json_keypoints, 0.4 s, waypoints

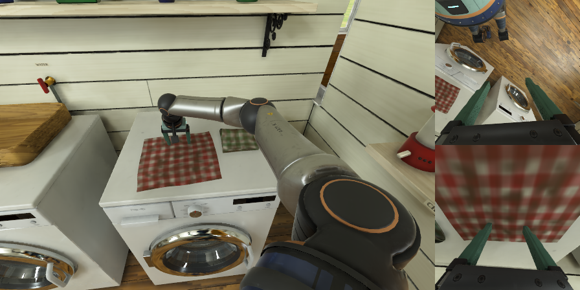R 603 -446 875, 27 -26 -93, 71 71 0, 70. L 368 162 1182, 0 0 -100, 0 100 0, 80. Camera 94 -67 1361, 49 -60 -63, -78 -63 0
{"right": {"points": [571.3, -414.6, 986.7, 571.6, -477.7, 875.2, 634.9, -414.1, 875.5]}, "left": {"points": [368.0, 161.9, 1302.2, 367.9, 211.9, 1182.3, 368.0, 111.9, 1182.2]}}

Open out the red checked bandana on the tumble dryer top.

{"right": {"points": [574.6, -417.4, 975.4, 575.0, -480.3, 863.8, 638.4, -416.7, 864.3]}, "left": {"points": [368.1, 162.0, 1302.1, 368.0, 212.0, 1182.1, 368.1, 112.0, 1182.1]}}
